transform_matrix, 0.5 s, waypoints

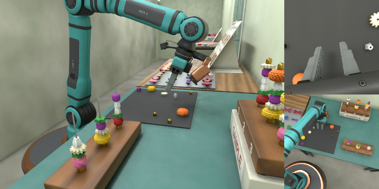R 572 -233 79, -38 5 -93, 15 99 -1, 29. Camera 583 -982 301, -15 93 -32, 99 15 -4
matrix: -0.914 0.155 -0.376 0.572 0.148 0.988 0.046 -0.233 0.379 -0.014 -0.925 0.079; gripper: 0.029

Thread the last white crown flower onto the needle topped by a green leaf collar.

matrix: -0.914 0.158 -0.373 0.597 0.149 0.987 0.054 -0.159 0.376 -0.006 -0.926 0.059
